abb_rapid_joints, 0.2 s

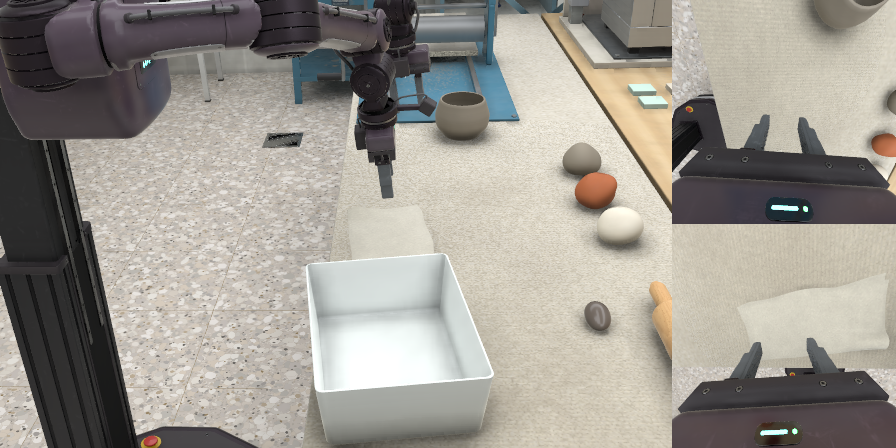R joints 93 -8 -111 69 -63 6 -11, 496 126 114, 10 12 -99, 1 -99 -12, 64. L joints 85 64 -91 81 -77 -4 12, 540 419 151, 14 0 -99, 99 -9 14, 41. Torso joints 835. Camera 516 -1153 721, -8 88 -48, 100 7 -5
T_ROB_R: MoveAbsJ [93.0,-7.8,-110.8,69.2,-62.8,5.7,-11.0], vmax, fine, tool0;
T_ROB_R: g_MoveTo 64.0;
T_ROB_L: MoveAbsJ [85.3,64.0,-91.1,81.2,-76.6,-3.9,11.6], vmax, fine, tool0;
T_ROB_L: g_MoveTo 40.5;
Set_torso [834.8];

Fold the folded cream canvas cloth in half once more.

T_ROB_R: MoveAbsJ [95.1,-8.0,-112.2,67.1,-66.8,11.2,-16.0], vmax, fine, tool0;
T_ROB_L: MoveAbsJ [85.9,63.9,-92.6,81.2,-75.6,-3.5,11.7], vmax, fine, tool0;
Set_torso [840.6];
